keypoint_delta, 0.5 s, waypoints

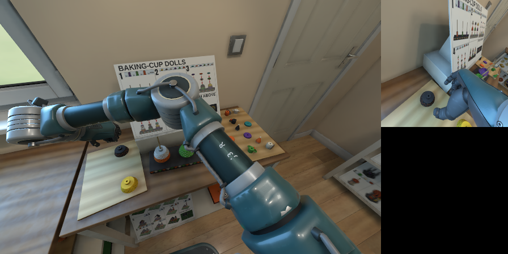R -320 372 331, -21 95 22, 72 0 70, 44, tips 15 6 125, 15 87 125, 6 44 74, -10 40 66, -21 39 60. Base. Head -14 43. Camera 1282, 0 68 73, 100 0 0

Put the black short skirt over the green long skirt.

R488585534495499497501499504t500500500i500500500m500500500r500500500l500500500 B500500500
